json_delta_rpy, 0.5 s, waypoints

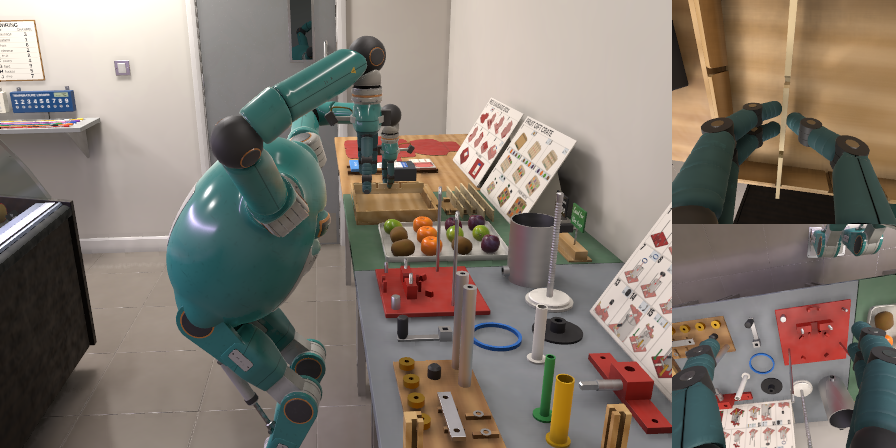R 287 -350 308, 0 0 -100, 0 100 0, 126, tips 0 -75 146, 12 74 147, -12 74 147. L 348 472 63, -1 9 -100, 12 -99 -9, 4, tips 0 11 144, 12 -10 146, -12 -10 146. Base. Camera 306 -1555 629, -7 94 -33, 100 6 -2

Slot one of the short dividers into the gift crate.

{"right": {"position": {"x": 0.5, "y": -0.2, "z": -0.3}}, "left": {"position": {"x": 43.9, "y": -15.8, "z": 12.8}, "rotation": {"roll": 0.0, "pitch": 0.0, "yaw": 17.9}, "grip": 0.04, "thumb": {"thumb_x": 0.0, "thumb_y": 0.9, "thumb_z": -0.1}, "index": {"index_x": 0.0, "index_y": -1.9, "index_z": -0.1}, "middle": {"middle_x": 0.0, "middle_y": -0.8, "middle_z": -0.8}}, "base": {"forward": 0.0, "left": 0.1, "turn_left": 0.0}}
